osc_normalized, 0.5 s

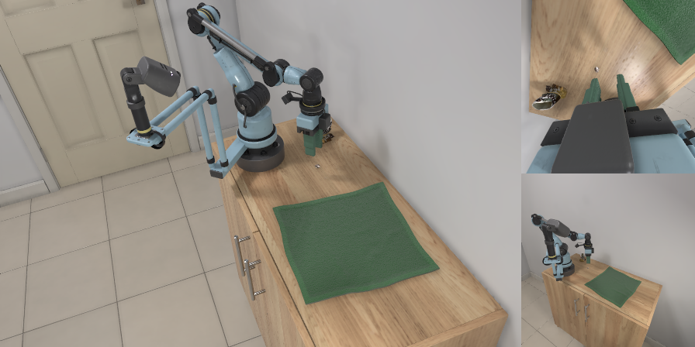R 194 -23 99, 0 -1 -100, -11 -99 1, 32. Camera 606 -1028 910, -40 66 -63, 89 44 -10

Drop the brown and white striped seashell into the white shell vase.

[-0.018, 0.129, -0.141, -0.011, 0.000, -0.013, 0.33]
